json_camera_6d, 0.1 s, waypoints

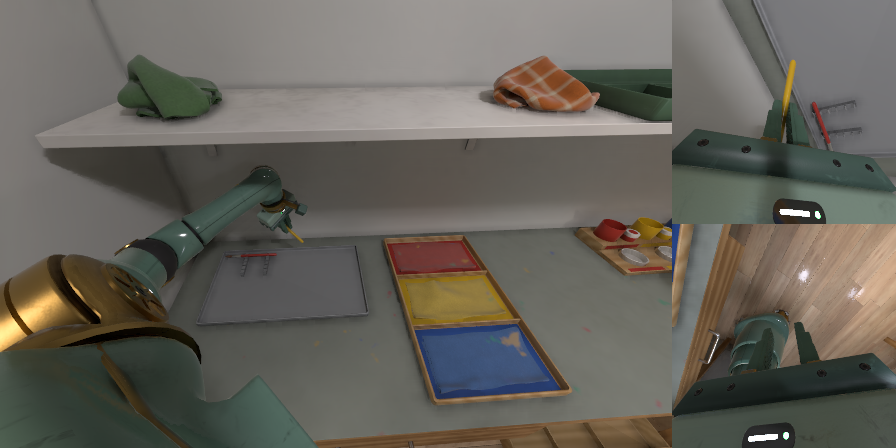R 408 398 281, 4 75 66, 75 41 -51, 30. L -154 11 781, 9 53 84, -57 72 -40, 8. Base. Head 41 39. Camera 629, 0 -78 -63
{"right": {"position": [0.408, 0.398, 0.281], "rotation": [0.657, -0.512, 0.553, 0.753, 0.412, -0.514], "gripper": 0.030}, "left": {"position": [-0.154, 0.011, 0.781], "rotation": [0.817, 0.442, -0.371, -0.570, 0.720, -0.396], "gripper": 0.008}, "base": [0.000, 0.000, 0.000], "head": [0.722, 0.680]}

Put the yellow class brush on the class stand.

{"right": {"position": [0.407, 0.398, 0.281], "rotation": [0.654, -0.518, 0.552, 0.756, 0.409, -0.512], "gripper": 0.030}, "left": {"position": [-0.148, 0.005, 0.782], "rotation": [0.781, 0.513, -0.355, -0.621, 0.696, -0.360], "gripper": 0.000}, "base": [0.000, -0.001, 0.000], "head": [0.722, 0.680]}
